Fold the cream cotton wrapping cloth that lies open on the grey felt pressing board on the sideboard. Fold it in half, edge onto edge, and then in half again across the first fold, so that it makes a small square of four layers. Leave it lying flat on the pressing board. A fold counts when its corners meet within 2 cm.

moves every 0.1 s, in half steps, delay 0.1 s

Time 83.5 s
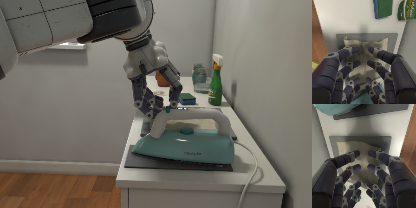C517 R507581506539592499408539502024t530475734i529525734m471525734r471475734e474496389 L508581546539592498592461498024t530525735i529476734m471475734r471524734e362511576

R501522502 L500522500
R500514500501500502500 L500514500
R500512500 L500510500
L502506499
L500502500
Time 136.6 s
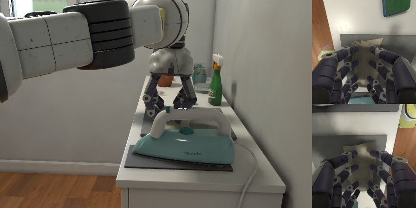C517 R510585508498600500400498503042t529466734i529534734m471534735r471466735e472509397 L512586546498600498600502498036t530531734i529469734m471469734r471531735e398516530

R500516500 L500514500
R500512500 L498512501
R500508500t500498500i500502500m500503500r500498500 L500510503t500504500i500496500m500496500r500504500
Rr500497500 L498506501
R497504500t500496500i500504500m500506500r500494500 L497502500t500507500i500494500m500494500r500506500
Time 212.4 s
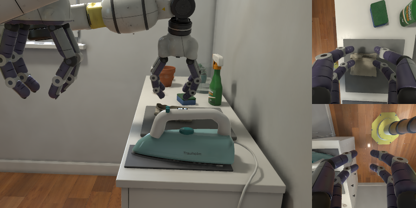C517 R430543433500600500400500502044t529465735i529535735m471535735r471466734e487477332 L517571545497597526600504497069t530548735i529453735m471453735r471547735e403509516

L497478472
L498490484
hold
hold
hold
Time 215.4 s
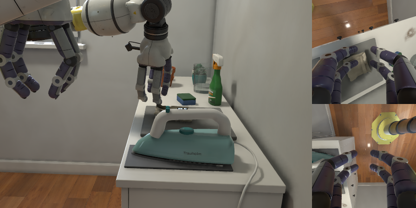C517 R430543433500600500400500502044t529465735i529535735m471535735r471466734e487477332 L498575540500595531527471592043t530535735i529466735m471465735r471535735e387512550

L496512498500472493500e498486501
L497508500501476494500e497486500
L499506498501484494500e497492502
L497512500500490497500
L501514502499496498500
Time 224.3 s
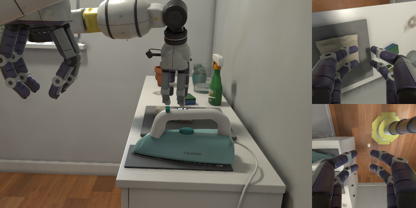C517 R430543433500600500400500502044t529465735i529535735m471535735r471466734e487477332 L519579551507596528520471594043t530535735i529466735m471465734r471535735e396511534

L441478459484488502500
L437482457484488502500
L437486457482490503500
L441486459481490504500
L446488462481490504500
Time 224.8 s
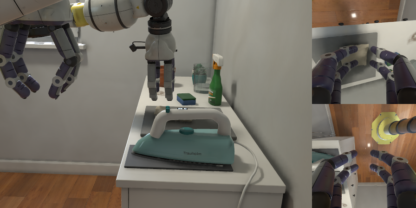C517 R430543433500600501400500502044t529465735i529535735m471535735r471466734e488477332 L504572541508598520510480597043t530535735i529466735m471465734r471535735e385510552

L453490465482490503500
L465494476485492503500
L480496485488494504500
L490500493
hold
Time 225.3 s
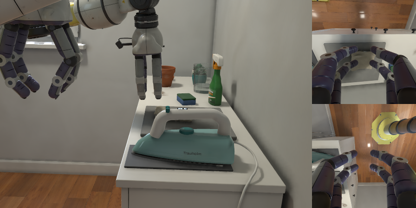C517 R430543433500600500400500502044t529465735i529535735m471535735r471466734e487477332 L494570533507599509502491600043t530535735i529466735m471465734r471535735e378511561

L499502498498500504500
hold
hold
L502514503498500504500
L506528505496500508500
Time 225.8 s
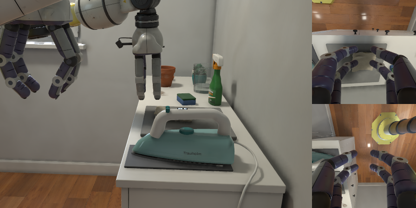C517 R430543433500600500400500502044t529465735i529535735m471535735r471466734e487477332 L493570532505600507502493600043t530535735i529466735m471465734r471535735e378512560

L512546506494500512500
L513552508495500513500
L510552507497500512500
L506548505499500508500
L502538503501500504500
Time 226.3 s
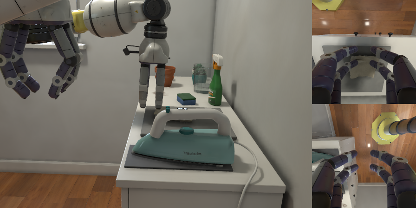C517 R430543433500600500400500502044t529465735i529535735m471535735r471466734e487477332 L495581534495600501503499600043t530535735i529466735m471465734r471535735e385516553

L500528500
L500516500
L500512500
L501508502
L500508500
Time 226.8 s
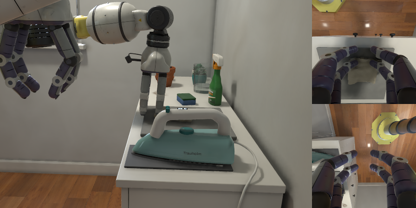C517 R430543433500600500400500502044t529465735i529535735m471535735r471466734e487477332 L495587534493600501503499600043t530535735i529466735m471466734r471534735e386519552

L500504497r500501500
L501504494
L501504492
L502504489m500498501
L502504486
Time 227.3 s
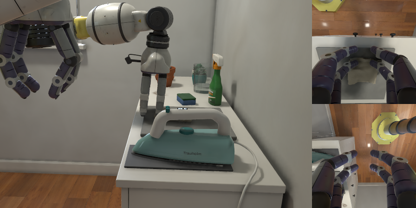C517 R430543433500600500400500502044t529465735i529535735m471535735r471466734e487477332 L495588533493600502502499600043t530535735i529466735m471467734r471535734e386520552

L502504486
L501504487m500496501
L502504489m500495502
L501504492
L501504494m500494502
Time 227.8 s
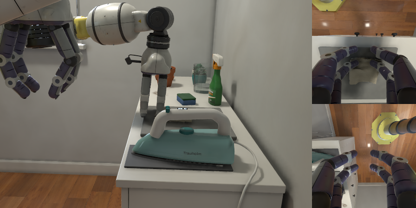C517 R430543433500600500400500502044t529465735i529535735m471535735r471466734e487477332 L496588531493600502502498600043t530535735i529466735m471468734r471535734e387520551

hold
Lm500493502
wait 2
L500500497m500492502
L499496498
L499488498m500493502
L500480500500500500500
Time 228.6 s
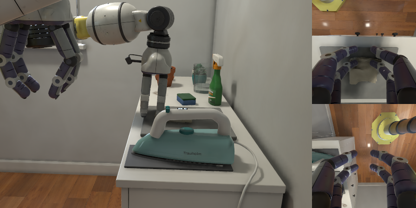C517 R430543433500600500400500502044t529465735i529535735m471535735r471466734e487477332 L496588530493600501502499600043t530535735i529466735m471463735r471535734e387519551

L498466497502500496500
L494456495504500492500m500504499
L493452493507500490500m500505498
L491458491509500491500
L493474490505500494500m500503499
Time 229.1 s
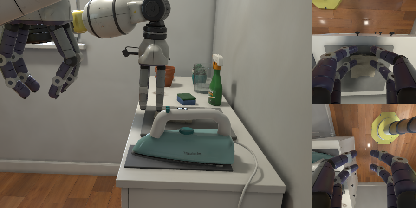C517 R430543433500600500400500502044t529465735i529535735m471535735r471466734e487477332 L495579529498600505502495600043t530535735i529466735m471462735r471535734e384515554

L495482493504500495500
hold
hold
hold
hold
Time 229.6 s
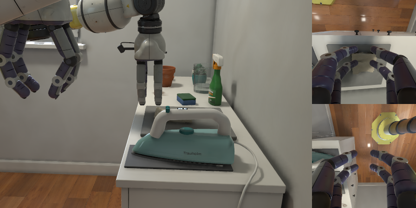C517 R430543433500600500400500502044t529465735i529535735m471535735r471466734e487477332 L494574528503600509502491600043t530535735i529466735m471465734r471535734e382513556

L515500511506504501500
L534500523510508500500
L552504532513510501500
L561506540514510500500
L566510544516510498500
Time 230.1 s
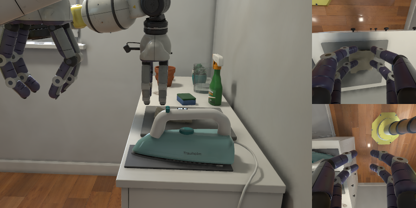C517 R430543433500600500400500503044t529465735i529535735m471535735r471466734e487477332 L500575532502599513507487599043t530535735i529466735m471465734r471535734e386511550

L567514545519510496500
L566522544520510493500
L563524543520510493500
L552522534518510494500
L535514522516508496500
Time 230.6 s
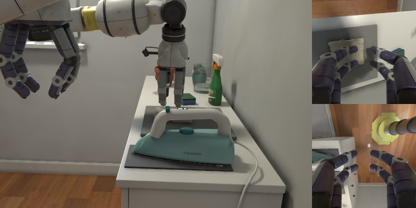C517 R430543433500600500400500502044t529465735i529535735m471535735r471466734e487477332 L516579545503597523516476596043t530535735i529466735m471465734r471535734e397511531

L518516512
L509522506
L504524502
L501518502
L500510500
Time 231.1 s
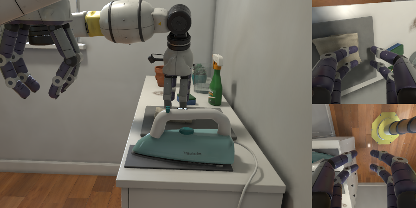C517 R430543433500600500400500502044t529465735i529535735m471535735r471466734e487477332 L521585548505595530519470593043t530535735i529466735m471465734r471535734e400514526

L500508500
L500504503499498498500
L499502506500494500500
L499502508500492500500
L499502506500490500500m500499501
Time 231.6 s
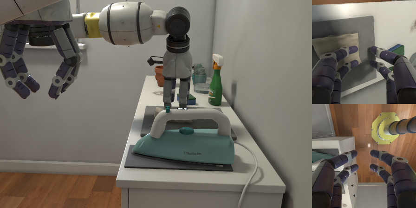C517 R430543433500600500400500502044t529465735i529535735m471535735r471466734e487477332 L521586549505595530517469594043t530535735i529466735m471466734r471535734e399515527

L497500510502488499500
L497500507500490500500i500499500
L499502506501492502500
L498502504501494502500
hold
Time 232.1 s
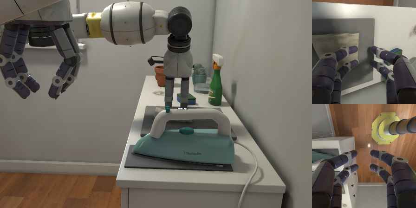C517 R430543433500600500400500502044t529465735i529535735m471535735r471466734e487477332 L520586550502595530509470595044t530535735i529465735m471465735r471535734e401515524

L500502503
Lm500499500
hold
hold
L500498500
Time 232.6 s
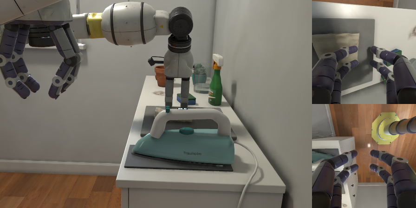C517 R430543433500600500400500502044t529465735i529535735m471535735r471466734e487477332 L520586550502595530508470595044t530535735i529465735m471466734r471535734e401515523

L500492500
L500484500
L499474498t500506500i500494500m500494500r500506500
L490462497497500500500t500518500i500482500m500482500r500518500
L480452492493498497500t500527500i500473500m500473500r500527500
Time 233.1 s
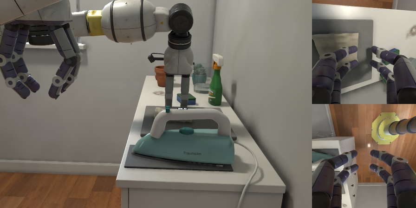C517 R430543433500600500400500502044t529465735i529535735m471535735r471466734e487477332 L520582550502595531508469595050t530538735i529462735m471462735r471538735e401513522

L461448484489498498500
L447452471484498499500
L439460467483498500500
L436466465483498500500
L433468462481498501500
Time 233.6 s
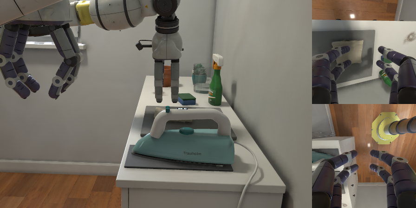C517 R430543433500600501400500502044t529465735i529535735m471535735r471466734e488477332 L509570543505597523505477597099t530562735i529438735m471438735r471562734e391507542

L436468459480498502500e464508556
L444472464481496504500e470510541
L451478469481496504500
L465488478484498504500
L476492487488500504500
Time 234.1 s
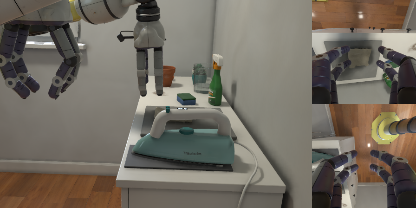C517 R430543433500600500400500502044t529465735i529535735m471535735r471466734e488477332 L494563534507599511502489599099t530562735i529437735m471437735r471562734e380508558

L488496494
L495498496495500503500
hold
hold
L486488505t500506500i500494500m500494500r500506500
